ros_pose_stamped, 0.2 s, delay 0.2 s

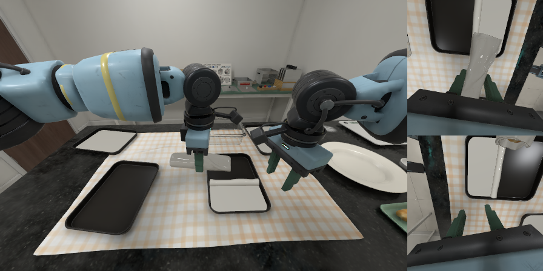R 431 -189 122, 0 -1 -100, 95 31 0, 44. L 482 9 126, 0 0 -100, -99 10 0, 40. Base. Head 0 35. Camera 210 0 405, 82 0 -57, 0 -100 0
right_pose: {position: {x: 0.4306, y: -0.1894, z: 0.1224}, orientation: {x: 0.588, y: 0.809, z: -0.003, w: 0.002}}
right_gripper: {position: 0.0441}
left_pose: {position: {x: 0.4821, y: 0.0092, z: 0.1259}, orientation: {x: 0.671, y: -0.742, z: -0.001, w: 0.001}}
left_gripper: {position: 0.0402}
base: {forward: 0.0000, left: 0.0000, turn_left: 0.000}
head: {pan: 0.002, tilt: 0.612}

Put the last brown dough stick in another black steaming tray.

right_pose: {position: {x: 0.4307, y: -0.1893, z: 0.1224}, orientation: {x: 0.588, y: 0.809, z: -0.003, w: 0.002}}
left_pose: {position: {x: 0.4821, y: 0.0093, z: 0.1262}, orientation: {x: 0.671, y: -0.742, z: -0.002, w: 0.001}}
left_gripper: {position: 0.0381}
base: {forward: 0.0005, left: -0.0119, turn_left: 0.000}
